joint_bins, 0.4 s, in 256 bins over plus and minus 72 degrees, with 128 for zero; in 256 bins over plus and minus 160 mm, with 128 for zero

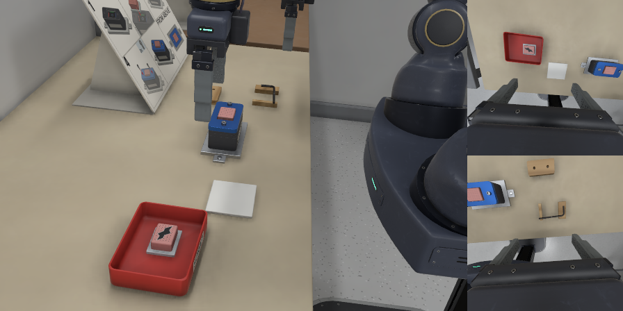R joints 9 5 6 117 -24 60 10, 354 -275 171, 0 0 -100, -1 -100 0, 108. L joints -12 21 2 91 -21 73 21, 460 174 232, 0 0 -100, -1 -100 0, 110. Torso joints 537. Base. Camera 376 770 521, 6 -84 -54, -99 -12 6

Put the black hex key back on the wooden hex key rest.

done
